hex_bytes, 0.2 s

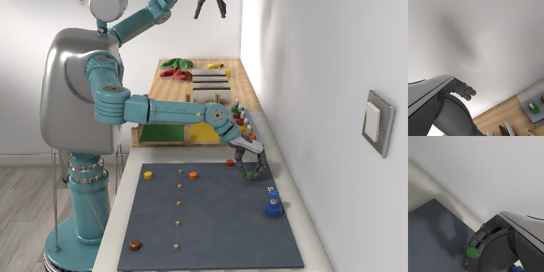R 139 608 1089, 4 100 0, 100 -4 -6, 19, tips 15 28 125, 21 63 126, 5 62 125. L 24 238 1756, 0 100 0, -97 0 -25, 96, tips 15 12 123, 21 -106 124, 4 -106 125. Base. Camera 652, 0 41 91, 100 0 0

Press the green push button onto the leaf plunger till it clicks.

82D808718800800800F5D800800800800800800800800800800800800800800800000800800800800800800800800800800800800
